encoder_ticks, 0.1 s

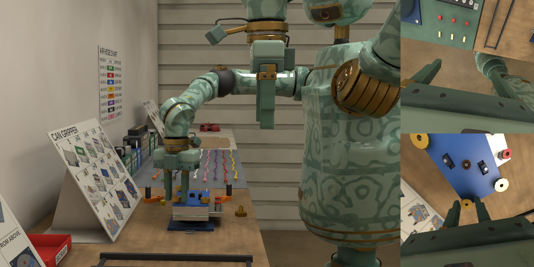R joints 100 -1 -109 76 -107 85 -24, 471 49 91, 0 1 -100, -96 28 0, 32. L joints 28 142 -20 127 160 -85 35, 275 414 325, 0 0 -100, 0 -100 0, 110. Torso joints 354. Base. Camera 324 1140 384, 8 -99 -12, -100 -8 0
3183,2042,805,2916,836,3018,1780,32,2366,3661,1825,3498,3865,1086,2443,110,354,0,0,2048

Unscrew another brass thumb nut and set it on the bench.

3171,2043,821,2914,812,3036,2077,32,2367,3660,1825,3498,3865,1086,2443,110,354,0,0,2048
